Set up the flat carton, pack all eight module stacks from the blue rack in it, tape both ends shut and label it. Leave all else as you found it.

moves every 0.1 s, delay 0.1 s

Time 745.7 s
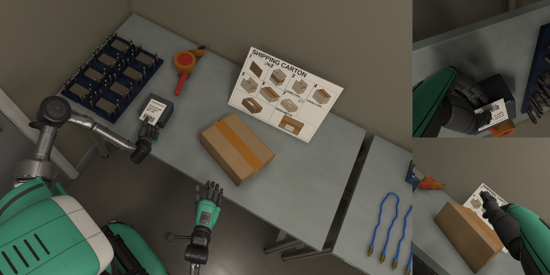C565 R520787319516579560519438577000t555604575i521610622m504611624r487609621l468603603e497801196 L457809409509500600500400500012t515467624i521440626m504440625r488439622l472438609e389739378

Lt500495500i500506500m500505500r500505500l501506500
Lt500495500i500505500m500505500r500505500
Lt500498499i500502499m501500500r500506500l500504500
Lt501495498i500503498m500500499r500505500l500504500
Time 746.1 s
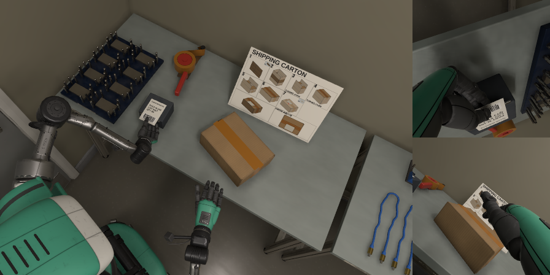C565 R520787319516579560519438576000t555604575i521610622m504611624r487609621l468603603e497801196 L457808409509500600500400500000t515462625i521448626m504447625r488446622l473446610e389739378

Lt501491496i499505497m500500499
Lt501488496
Lt501487496m500502500r500501500
Lr500502500l500501500
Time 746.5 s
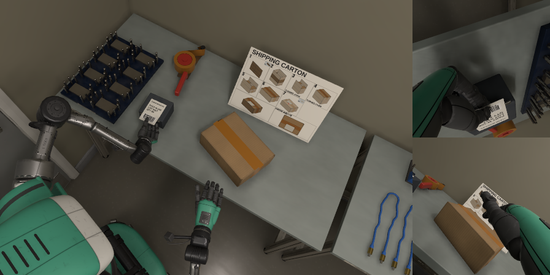C565 R520787319516579560519438577000t555604575i521610622m504611624r487609621l468603603e497801196 L457809409509500600500400500000t515462624i520451625m504447624r488451622l472450610e389739378

L499499499
L498499497
L497498495
L497498493i500504498m500501499r501504498
